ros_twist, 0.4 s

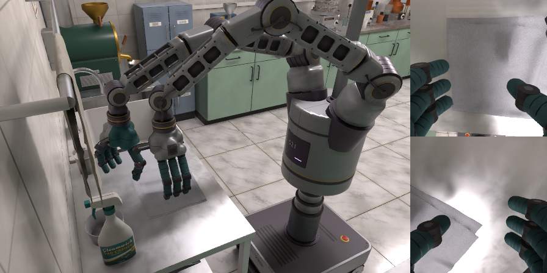R 930 -179 942, 6 -7 -100, 57 -82 9, 100, tips 0 -66 232, 37 62 234, 0 62 234, -37 62 234. L 782 -13 946, 0 7 -100, 0 -100 -7, 100, tips 0 66 232, 37 -63 234, 0 -63 234, -37 -63 234. Camera 1034 856 1695, -36 -78 -52, -91 42 0

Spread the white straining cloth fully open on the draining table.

right_twist: {linear: {x: -0.002, y: 0.000, z: -0.061}, angular: {x: 0.00, y: 0.00, z: 0.00}}
right_gripper: {position: 0.100}
right_thumb: {thumb_x: 0.000, thumb_y: 0.000, thumb_z: 0.000}
right_index: {index_x: 0.000, index_y: 0.000, index_z: 0.000}
right_middle: {middle_x: 0.000, middle_y: 0.000, middle_z: 0.000}
right_ring: {ring_x: 0.000, ring_y: 0.000, ring_z: 0.000}
left_twist: {linear: {x: -0.001, y: 0.002, z: -0.061}, angular: {x: 0.00, y: 0.00, z: 0.00}}
left_gripper: {position: 0.100}
left_thumb: {thumb_x: 0.000, thumb_y: 0.000, thumb_z: 0.000}
left_index: {index_x: 0.000, index_y: 0.000, index_z: 0.000}
left_middle: {middle_x: 0.000, middle_y: 0.000, middle_z: 0.000}
left_ring: {ring_x: 0.000, ring_y: 0.000, ring_z: 0.000}
